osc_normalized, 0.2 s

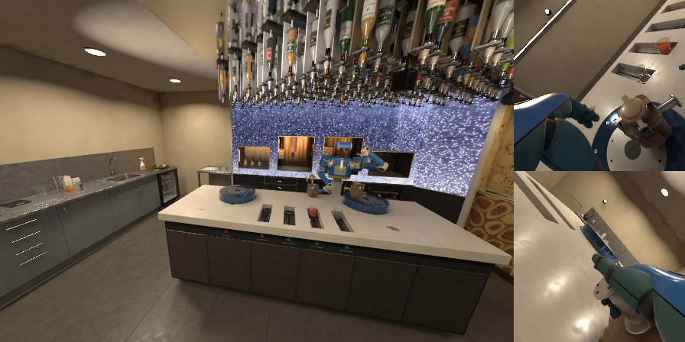R 706 -301 991, 2 -41 -91, 28 -87 40, 0, tips 66 95 79, 23 64 95, 5 58 94. L 489 206 1383, 0 0 -100, -100 0 0, 96, tips 15 12 123, 21 -106 124, 4 -106 125. Base. Camera 2800 -279 1786, -90 -36 -24, -37 93 2

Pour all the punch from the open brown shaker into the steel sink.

[0.009, -0.026, -0.003, -0.101, -0.016, -0.023, 1.00, 0.000, 0.000, 0.000, -0.001, -0.018, -0.016, 0.000, -0.014, -0.013, 0.000, 0.000, 0.000, 0.000, 0.000, 0.000, -1.00, 0.000, 0.000, 0.000, 0.000, 0.000, 0.000, 0.000, 0.000, 0.000, 0.000, 0.000, 0.000]
